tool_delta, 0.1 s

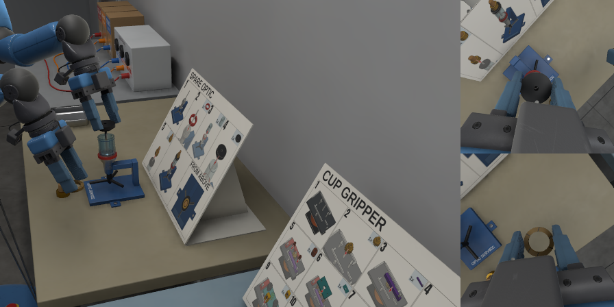R -322 568 1065, 42 91 -6, -15 0 -99, 45. L -288 511 1256, 32 92 -24, -59 0 -81, 46. Base. Camera 702, 1 42 91, 100 -2 0

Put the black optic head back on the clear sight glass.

R500500500500500500490 L498501504500500500490 B500500500
